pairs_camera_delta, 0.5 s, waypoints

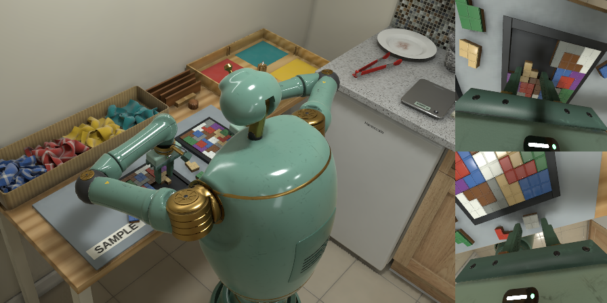R 51 -14 1777, -9 75 66, 74 -40 55, 40. L -209 80 1641, -9 74 67, -68 44 -58, 38. Base. Camera 1215, 9 -74 -67

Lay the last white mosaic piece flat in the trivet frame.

L: position x=-2 y=-3 z=-5 rotation rx=-0.1 ry=+0.2 rz=+0.1 | base forward=+0 left=+0 turn_left=+0.0
